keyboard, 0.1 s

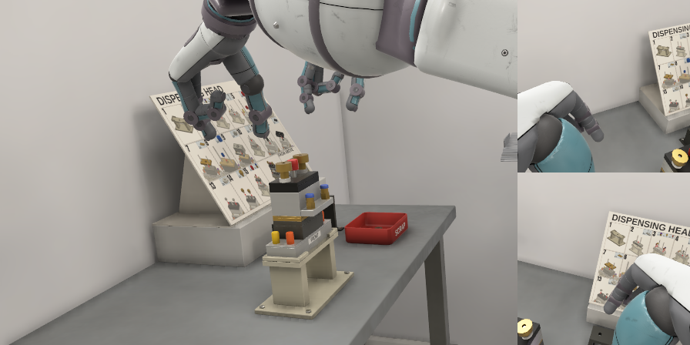R 119 103 1166, -20 92 -34, -86 -1 50, 40, tips 21 16 153, 21 99 154, 8 54 93. L -47 93 869, 21 91 36, 87 0 -50, 40, tips 21 -16 153, 21 -99 155, 9 -54 93. Camera 404, -2 18 98, 99 11 0

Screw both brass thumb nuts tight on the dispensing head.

R> w1
